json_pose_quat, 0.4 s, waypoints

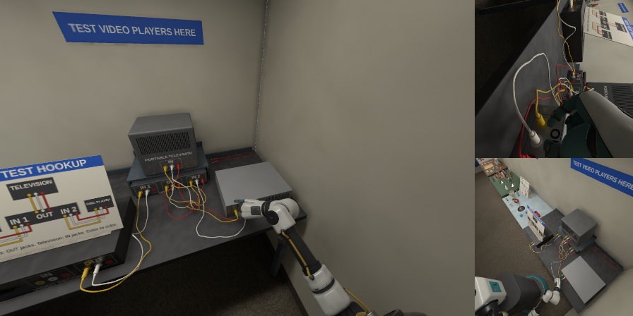R 509 -250 82, 70 -11 -70, 20 98 5, 3, tips 14 38 124, 21 70 126, 5 40 64, -10 38 59, -32 96 107. Base. Head -21 32. Camera 86 -37 688, 77 -31 -56, -37 -93 1
{"arm": {"position": [0.509, -0.250, 0.082], "rotation": [0.385, 0.103, 0.917, -0.015], "gripper": 0.003, "thumb": [0.014, 0.038, 0.124], "index": [0.021, 0.070, 0.126], "middle": [0.005, 0.040, 0.064], "ring": [-0.010, 0.038, 0.059], "little": [-0.032, 0.096, 0.107]}, "base": [0.000, 0.000, 0.000], "head": [-0.374, 0.565]}

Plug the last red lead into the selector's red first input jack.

{"arm": {"position": [0.503, -0.250, 0.103], "thumb": [0.014, 0.037, 0.124], "ring": [-0.010, 0.038, 0.060], "little": [-0.033, 0.096, 0.107]}}
